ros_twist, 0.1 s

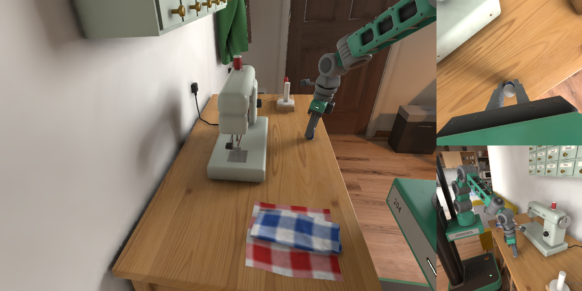R 330 -449 28, 16 -6 -98, -38 -93 0, 26. Camera 487 441 511, 19 -83 -52, -98 -19 -6

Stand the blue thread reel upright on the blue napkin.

twist: {linear: {x: 0.000, y: 0.000, z: 0.000}, angular: {x: 0.00, y: 0.00, z: 0.00}}
gripper: {position: 0.017}
